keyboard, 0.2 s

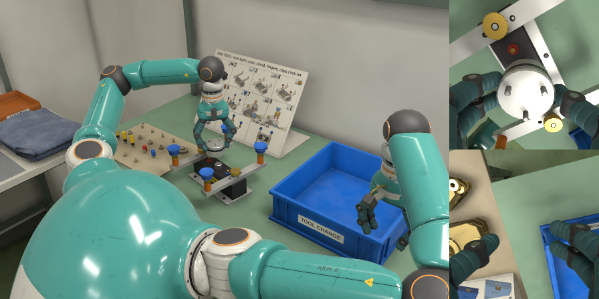R 293 592 626, 0 100 0, -61 0 79, 51, tips 0 -34 145, 12 34 147, -12 34 147. L -58 640 1081, -1 100 0, 99 1 11, 47, tips 0 35 145, 12 -29 146, -12 -29 146. Camera 774, -2 52 85, 100 4 0

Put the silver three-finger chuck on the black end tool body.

L> d7 f14 s10 x15
